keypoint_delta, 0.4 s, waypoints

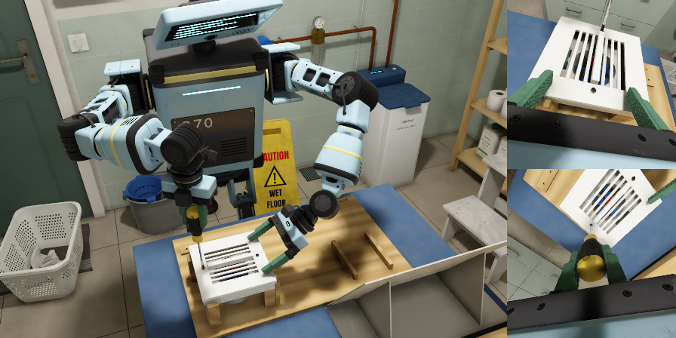R -160 698 772, 1 100 1, 95 0 -30, 32. L -14 857 816, -81 52 -26, -30 0 95, 109. Base. Camera 988, -2 59 81, 100 3 0

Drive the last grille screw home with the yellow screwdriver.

R499503502542500501455500494 L500505500502502501502504501 B500500500
